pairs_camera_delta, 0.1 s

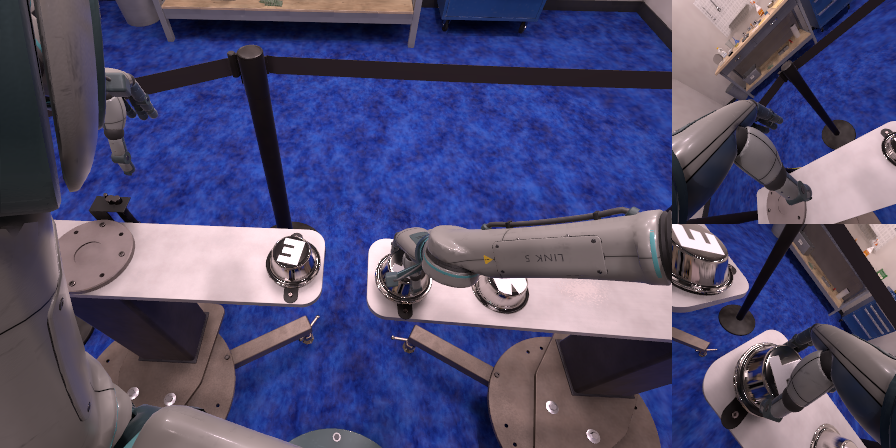R 139 89 726, 6 63 78, -22 -75 62, 81, tips 15 1 123, 23 96 121, 6 96 124, -8 29 64, -17 31 57. L -288 -127 533, 0 58 82, 4 81 -58, 93, tips 15 10 122, 21 -103 119, 4 -105 123, -13 -106 119, -28 -102 98. Camera 696, 0 -58 -82

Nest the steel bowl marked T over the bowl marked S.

R: position x=+0 y=+2 z=+2 rotation rx=+0.1 ry=+0.0 rz=+0.0 grip=-15 thumb thumb_x=+1 thumb_y=+34 thumb_z=-3 index index_x=-1 index_y=-10 index_z=+2 middle middle_x=+0 middle_y=-17 middle_z=+0 ring ring_x=+0 ring_y=+0 ring_z=-1 little little_x=+1 little_y=+0 little_z=+0 | L: position x=+0 y=+0 z=+0
